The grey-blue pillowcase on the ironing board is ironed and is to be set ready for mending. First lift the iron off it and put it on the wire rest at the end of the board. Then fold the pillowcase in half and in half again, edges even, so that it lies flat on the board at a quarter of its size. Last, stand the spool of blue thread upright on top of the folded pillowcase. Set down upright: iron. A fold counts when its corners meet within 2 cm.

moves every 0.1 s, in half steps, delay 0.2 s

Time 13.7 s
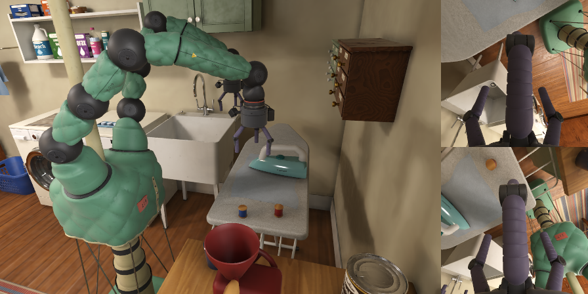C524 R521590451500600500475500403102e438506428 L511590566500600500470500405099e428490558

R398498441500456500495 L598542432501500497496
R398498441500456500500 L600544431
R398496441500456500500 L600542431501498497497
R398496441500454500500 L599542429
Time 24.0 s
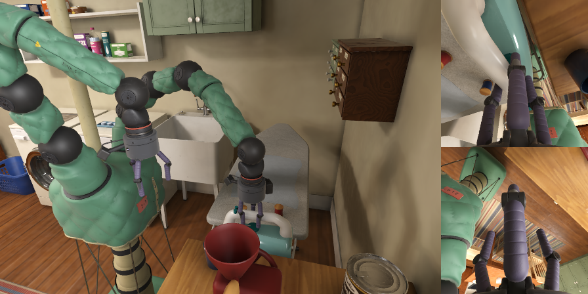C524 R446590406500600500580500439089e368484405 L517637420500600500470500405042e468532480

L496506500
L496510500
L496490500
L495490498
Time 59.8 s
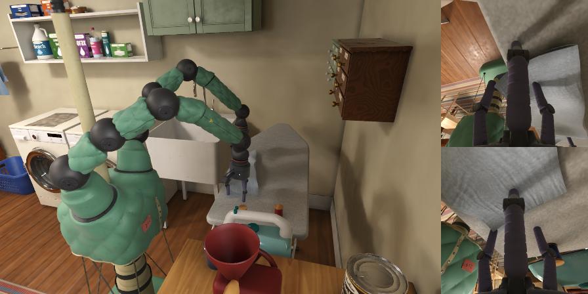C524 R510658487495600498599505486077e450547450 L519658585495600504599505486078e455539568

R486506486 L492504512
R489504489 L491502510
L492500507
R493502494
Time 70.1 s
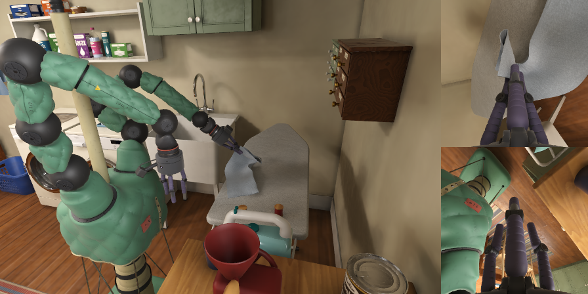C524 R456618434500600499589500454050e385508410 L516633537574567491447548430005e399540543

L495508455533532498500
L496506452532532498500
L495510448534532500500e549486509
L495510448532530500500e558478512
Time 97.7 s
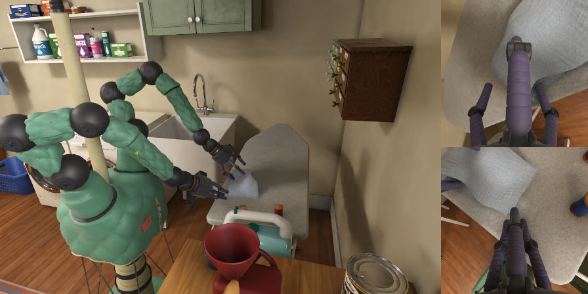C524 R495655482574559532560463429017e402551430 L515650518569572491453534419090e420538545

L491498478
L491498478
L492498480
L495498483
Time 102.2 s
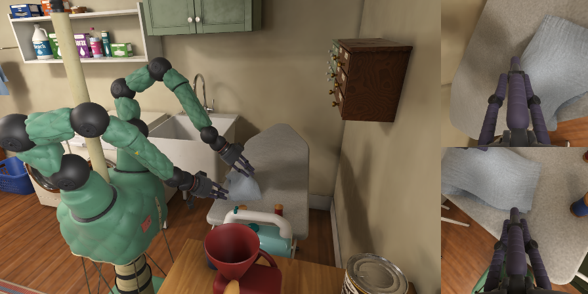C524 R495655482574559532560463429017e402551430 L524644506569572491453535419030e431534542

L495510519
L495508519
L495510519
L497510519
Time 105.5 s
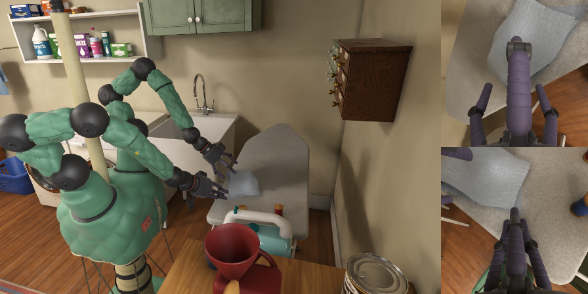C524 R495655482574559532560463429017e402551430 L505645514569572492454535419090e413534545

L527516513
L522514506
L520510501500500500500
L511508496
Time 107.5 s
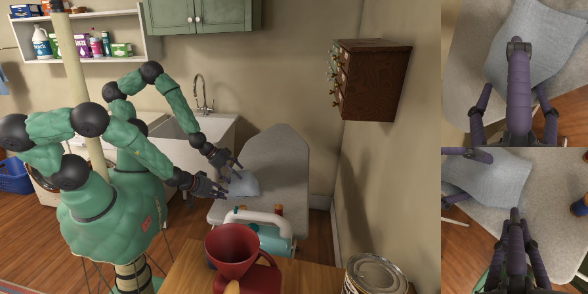C524 R495654482574559532560463429017e402551430 L511651511568572491453535419090e421537543

R521486511511488532505e571464494
R521488509507490529500e574464497
R517496506505494524500e575472501
R513506506503496514500e555492504
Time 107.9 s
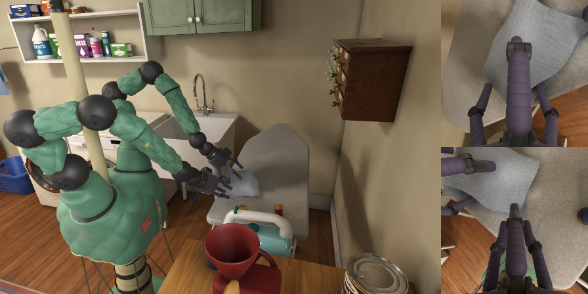C524 R498653484562568540569477431030e409546429 L511651511568572491453535419090e421537543

R510512505e542510507
R505514502e529518508
R503512501
hold
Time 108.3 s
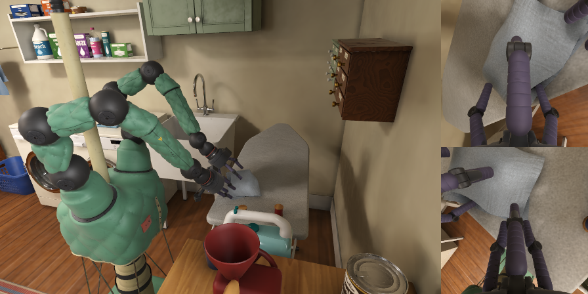C524 R501654485555572542572484433030e418543428 L511651511568573491453535419090e421537543

hold
hold
L498498494
R497500503 L499498492
L497498488
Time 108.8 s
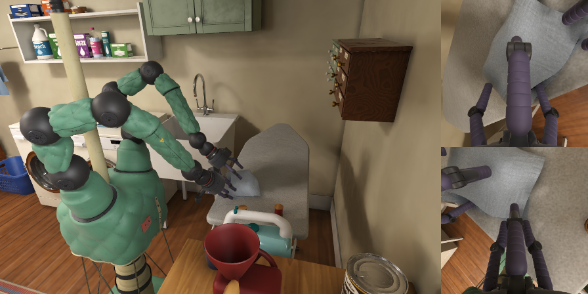C524 R501655485555572542572484433030e419544429 L511651511568572491453535419090e421537543

R496500506 L497500488
R496502506 L497500486
R496502506 L497498486
R496500506 L497498486
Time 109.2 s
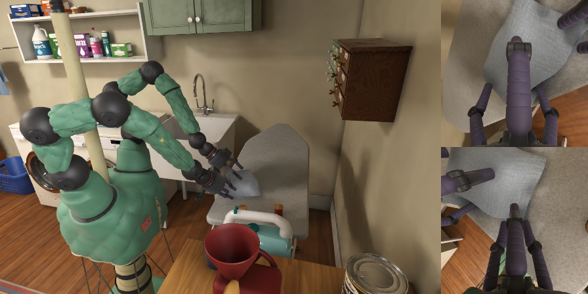C524 R502655486556572542572484432030e419544429 L510651510568573491453535419090e422537543

R496500506 L497498488
hold
hold
hold
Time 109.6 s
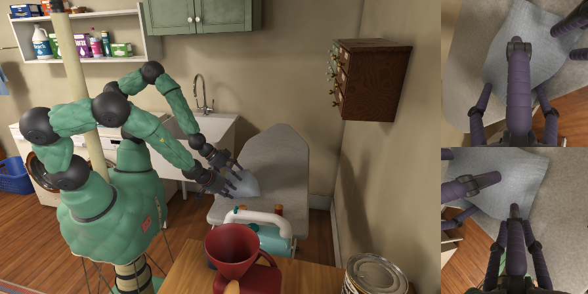C524 R502655487556572542572484432030e419544430 L510651508568572491453535419090e422537543

hold
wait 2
R496498501 L495490498
R496494501 L489482498
R494490500 L477468502
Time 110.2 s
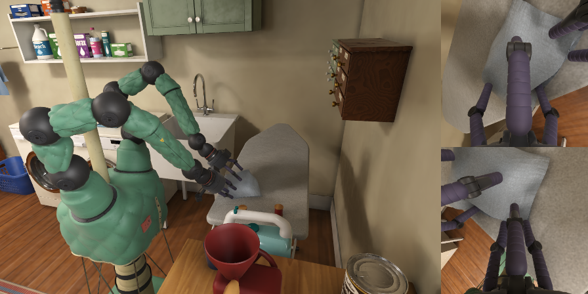C524 R502655487556572542572484432030e419544430 L510651508568572491453535419090e422537543

R492488497 L464458508
R490486495 L459450522
R491486493 L457448538
L458444562
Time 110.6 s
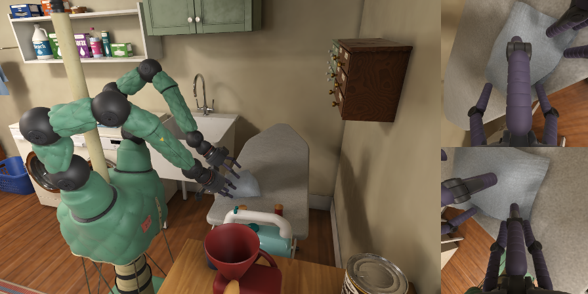C524 R501654487555572542572484433030e418543430 L507647509569572491453535419090e418534544

R494494496 L457440577e406472517
L457436588
L457436588
L462444577
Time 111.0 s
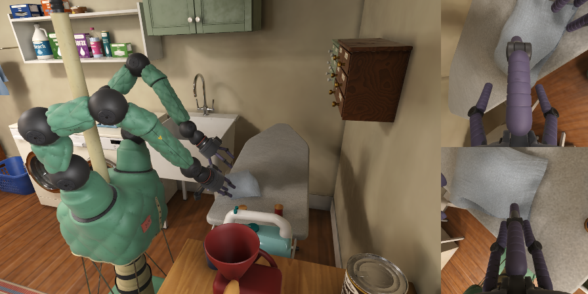C524 R501653486555572542572484433030e417542429 L500638518569572491453535419090e404528548

R497498499 L469456564
L479474540
hold
hold
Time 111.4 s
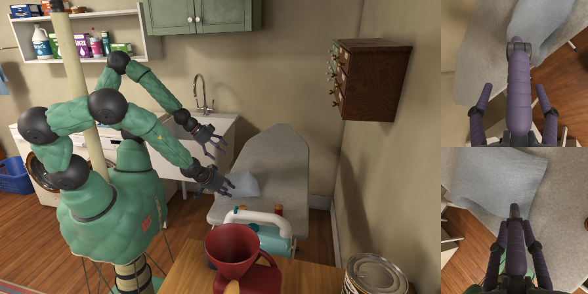C524 R500653486555572542572484433030e418542429 L494628531569572491453535419090e386526546

L497496499
hold
hold
hold
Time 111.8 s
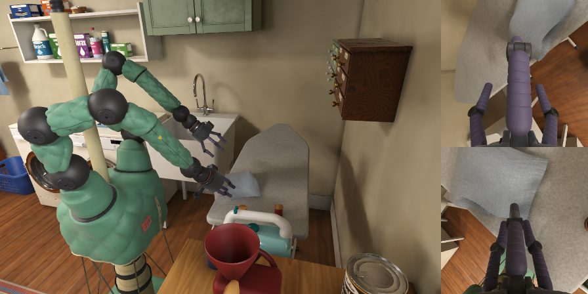C524 R500653486555572542572484433030e418542429 L493627534569572491453535419090e383526545

hold
hold
L499494496
hold
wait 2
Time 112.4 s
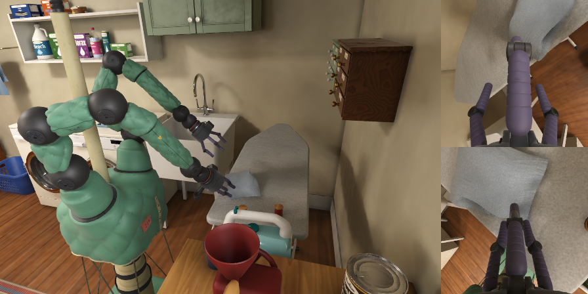C524 R500653486555572542572484433030e418542429 L493627534569572491453535419090e383525545

R506496509 L508500493507506502494
R514496518 L519504488514512503485
R518496525 L532508483521518505500
R518498525 L540512482524520506475e622466532
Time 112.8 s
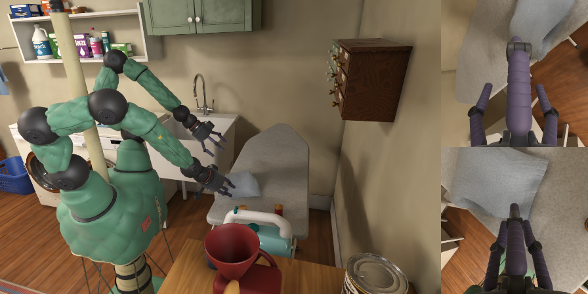C524 R501652487555572542572484433030e418542429 L493627533568573491451536420090e384524545

R512502519 L543512479528522506500e625474524
R508506514 L548514479531524507480
R505510507 L550514478533528508500
R501510504 L551516478535528508488
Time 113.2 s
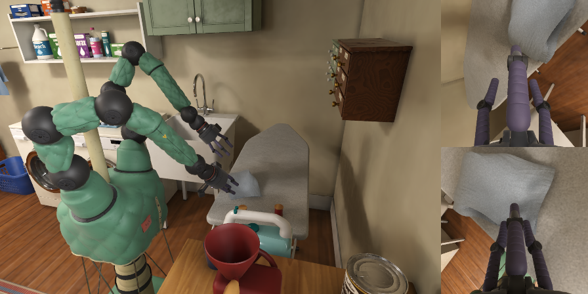C524 R504653491555572542572484433030e420544432 L501630531564576494441545433063e403518551

R500508500 L551516478535528508500
L551516478534528506488
L551516478533528507500
L550516478533528507491
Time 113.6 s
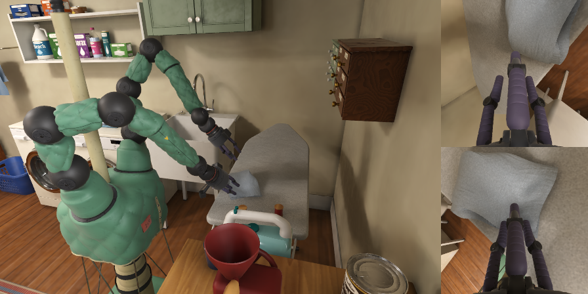C524 R505654492555572542572484433030e421545433 L510633527559580500429553454044e422515552

L542518481531526507500
L535518486528524506500
L526526490521518505500
L520534492
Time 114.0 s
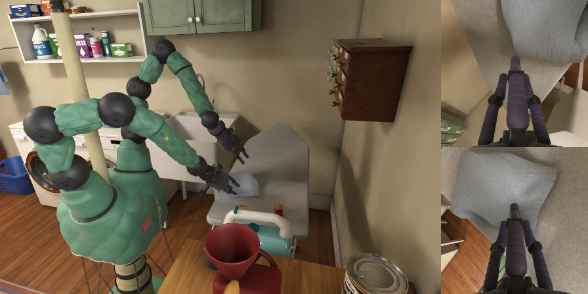C524 R505654492556572542572484432030e421546433 L519637524556583506420556477030e435517549

L513544495
L506548498
L501546502
L499538503
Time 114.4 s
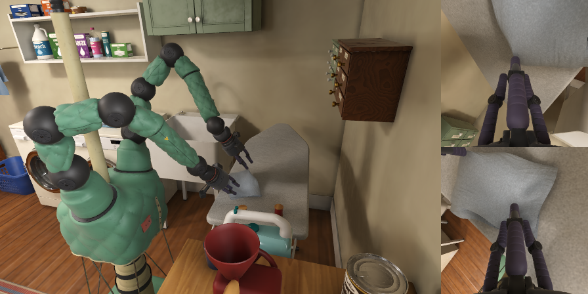C524 R505654492556572542572484432030e421546433 L523643523555583509418556486030e444521547

L500532504
L500530504
L501528504
L501524502
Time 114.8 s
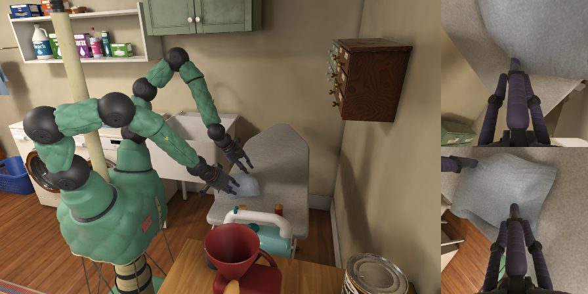C524 R505654492556572542572484433030e421546433 L523650524555583509418556486030e449525546

L499518503
L497516503
L499512503
hold
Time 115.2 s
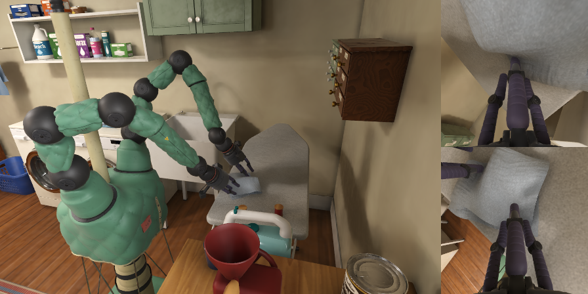C524 R505655492555572542572484433030e421546433 L524655524555583509418556486030e452528546

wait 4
R496498500
hold
hold
L494502500
L494494500
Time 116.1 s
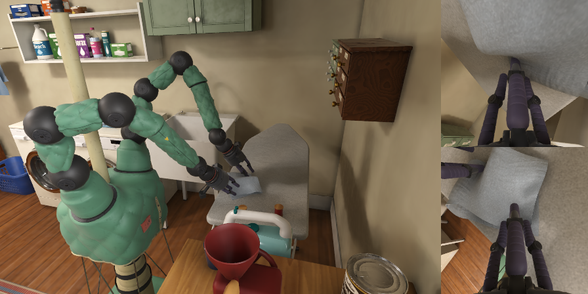C524 R505655492555572542572484433030e421546433 L524655525556583508418556486030e453529546

L496486500
L496478500
L497474499
L495470498
L493470498
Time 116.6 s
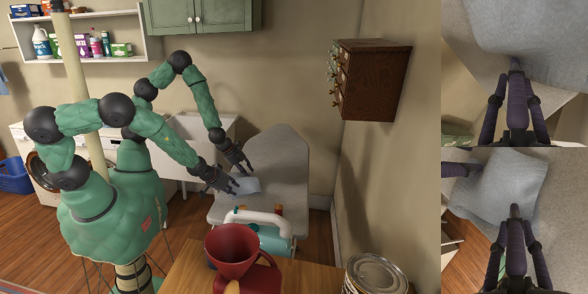C524 R505655492555572542572484433030e421546433 L524654525555583508418556486030e452528546

L485466500
L477462501
L462452502
L453446501
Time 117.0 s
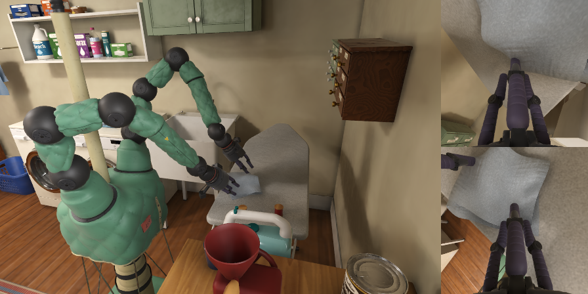C524 R505655492555572542572484433030e421546433 L523649525555583509418556486030e448525547

L447448501
L453456501
L468470502
L483486500
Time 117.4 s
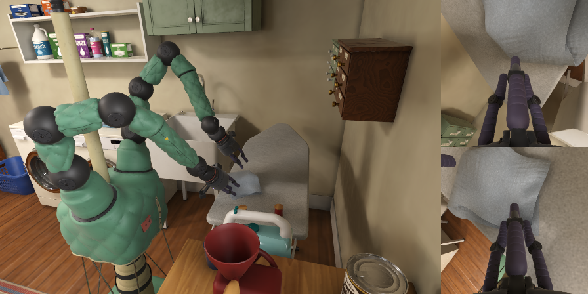C524 R505655492555572542572484433030e421546433 L516640525555583509418556486030e439518548

hold
hold
hold
hold
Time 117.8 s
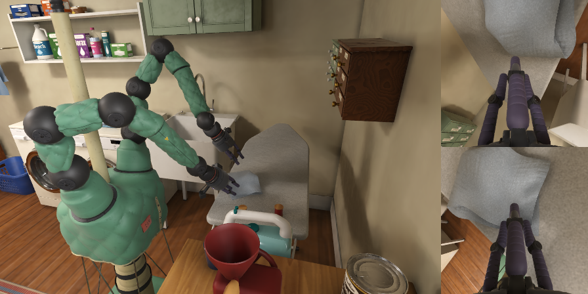C524 R505655492555572542572484433030e421546433 L512637526555583509418556486030e434516549

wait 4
R494498496
R493498492
R491500488
R492498486
R492498484
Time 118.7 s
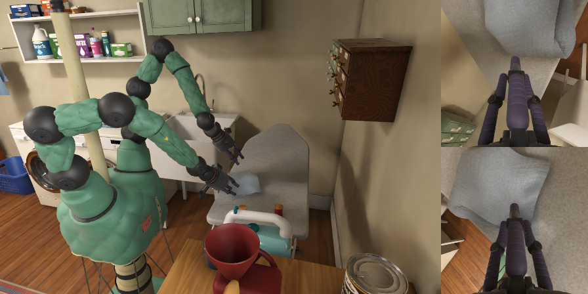C524 R505655492555572542572484433030e421546433 L512637526555583509418556486030e434516549

R491498482
hold
hold
hold
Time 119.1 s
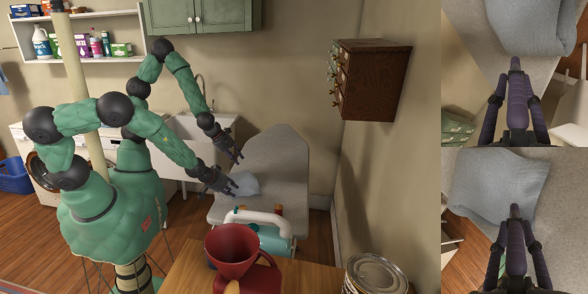C524 R504655489555572542572484433030e420545431 L512637526555583509418556486030e434516549

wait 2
L497498499
L505502496
R496502500 L524512491
L539524485502500499500
R497502497 L548532481
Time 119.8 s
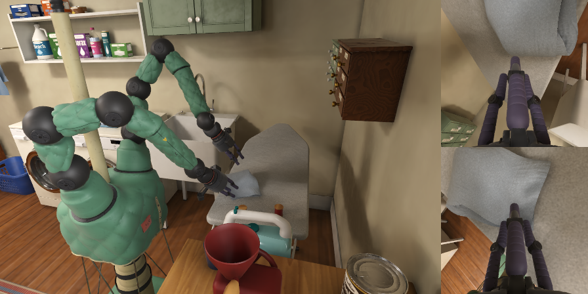C524 R504655489555572542572484433030e420544431 L513637526555583509418556486030e434516549

L541536484
L529538491
L514540499
R496500501 L507536502
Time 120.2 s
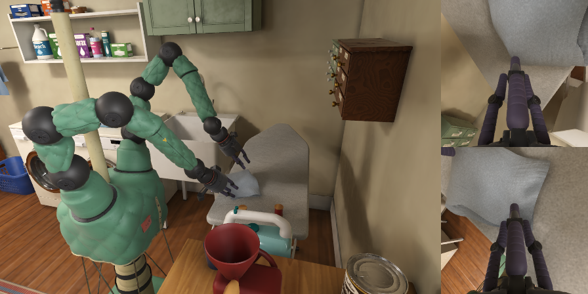C524 R504655488556572542572484433030e420545431 L520643523555583509418556487030e444520546

L503532501
L501528502
L499528503
L499522503
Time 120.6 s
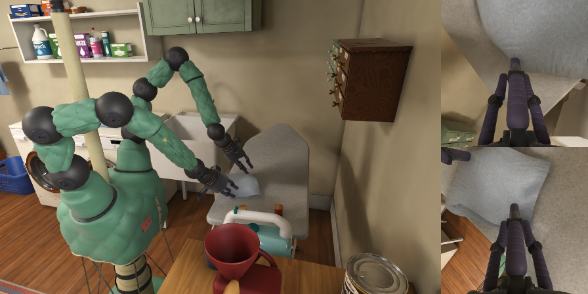C524 R504655488556572542572484432030e420545431 L523649523555583509418556486030e450525546

L498520501500498500500
L498516501
L498512501
hold
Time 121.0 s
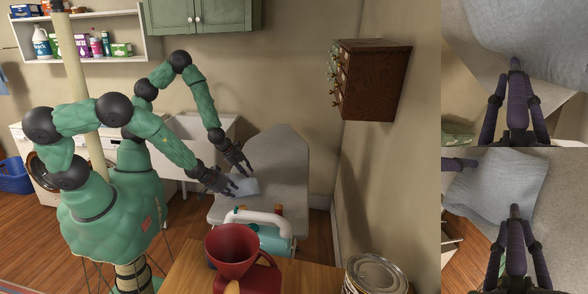C524 R504655488556572542572484432030e420545431 L523654524555583509418556486030e453528545

hold
hold
hold
L496494500
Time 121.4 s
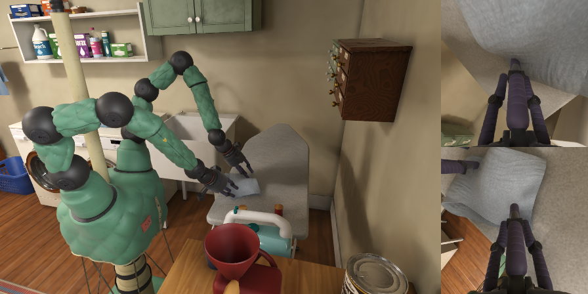C524 R504655488556572542572484433030e420545431 L523655524555583509418556486029e453529545

L496484500
L497476499
L497474499
L497472499
L496472500
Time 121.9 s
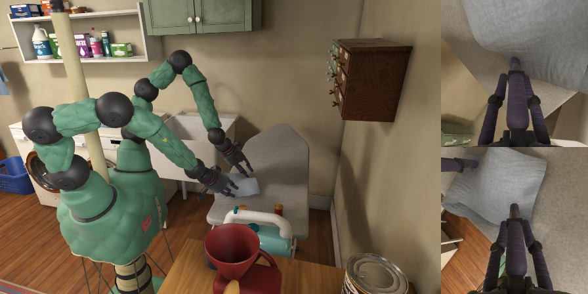C524 R504655488556572542572484433030e420545431 L523653524555583510418556486030e452528546

L492466501
L486460501
L474448506
L466442511500500500504
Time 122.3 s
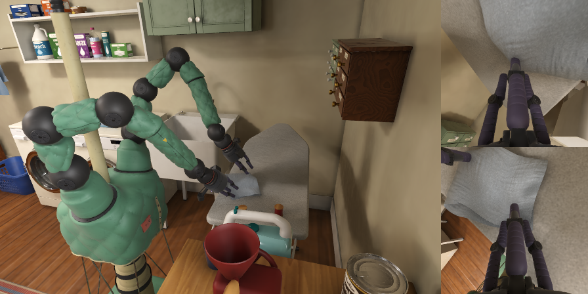C524 R504655488556572542572484433030e420545431 L523649524555583510418556486030e449525546

L458438519
L450442526500500500519
L441446540
L433448554500500500532
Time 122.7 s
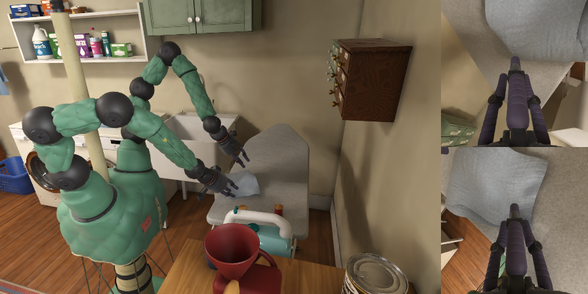C524 R504655488556572542572484433030e420545431 L518640526555583510418556486030e440518548

L426450563
L425454566500500500511
L433460559
L445470547
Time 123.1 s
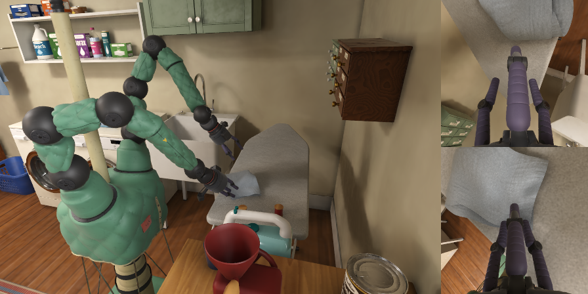C524 R504655489555572542572484433030e420545431 L508631534556583509419556486062e423512553

L468482528
L483492511
hold
hold
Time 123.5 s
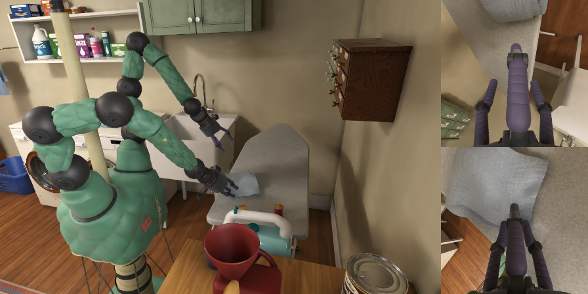C524 R504655489556572542572484433030e421545431 L498625543556583509419556486070e407509555

hold
R496492500
R496484500501500502500
R497478499
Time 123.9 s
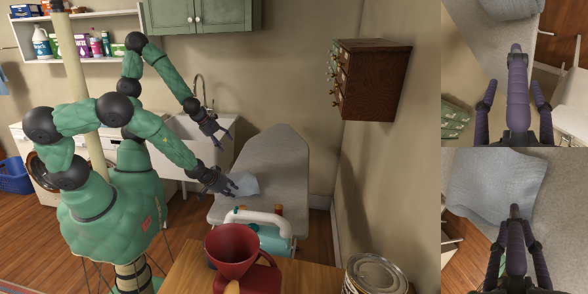C524 R504655488556572542572484433030e421545431 L497625544555583509418556486070e407508555

R499474496500502504500
R500468489495508510500
R502460484492514518500
R506450476491520525500
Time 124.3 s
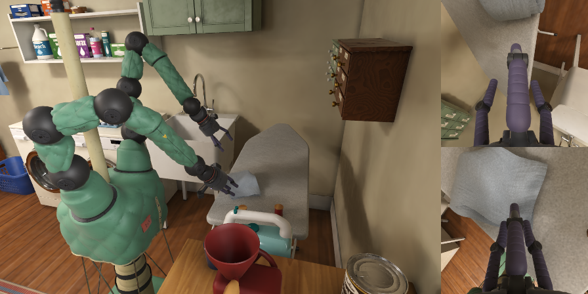C524 R504652488554573542572485432030e420542431 L497625543555583509418556486070e407508555

R504448473488522530504
R505454464489524532500
R505464457487524533509
R504474449487524533500
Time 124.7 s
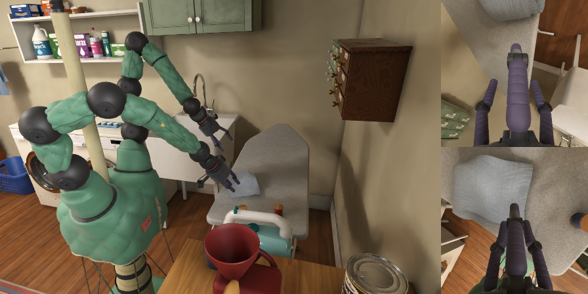C524 R505645484547583531565491425030e417538431 L497625544555583509418556486070e407508555

R506480444487524533515
R505486440487524533500
R506490440487526533506
R506490440487526533500
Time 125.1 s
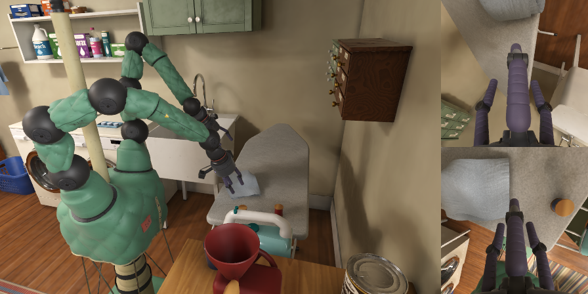C524 R506640476533593519555497417045e418536431 L497625543555583509418556486070e407508555

R506492440487524533506
R506490438487524533500
R505490440488522530503
R504492449489520526500
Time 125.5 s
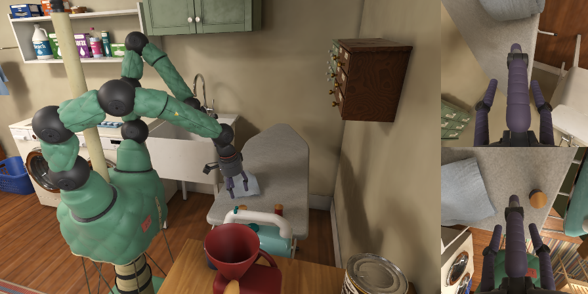C524 R508639465515598508542500409057e424537431 L497625543555583509418556486070e407508555

R503494463493516520500
R498496479
R496496491498504505500
R496496495
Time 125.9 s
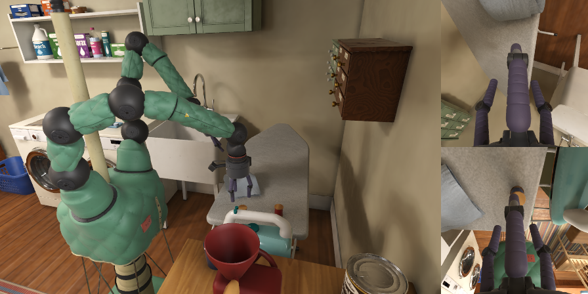C524 R509638457501600501531501405060e431540430 L497625543555583509418556486070e407508555

hold
hold
hold
hold
R505518496
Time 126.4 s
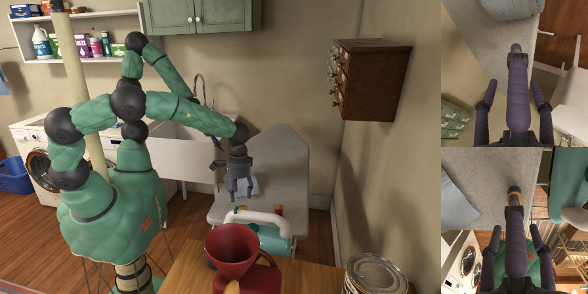C524 R509638457499600500530500405060e432540430 L497625543555583509418556486070e407508555

R513538495
R515554494499500498500
R510554494
R503550497
R499548498
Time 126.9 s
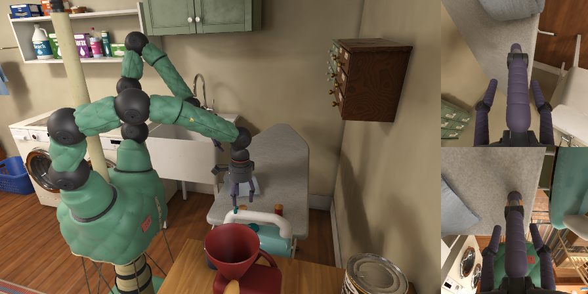C524 R511643456499600500530500405060e435544431 L497625544555583509418556486070e407508555

R497546499
R497542499
R497526497
hold
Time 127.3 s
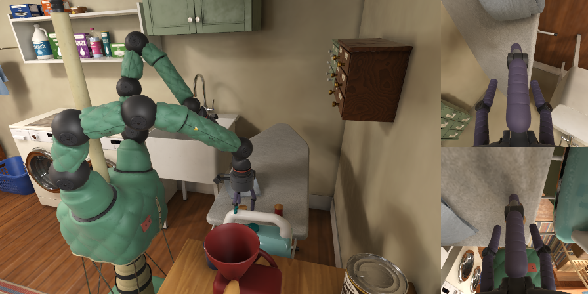C524 R512652456500600500530500405060e438548431 L497625543555583509418556486070e407508555

R497500499
R496498500500500500488
hold
R497498499
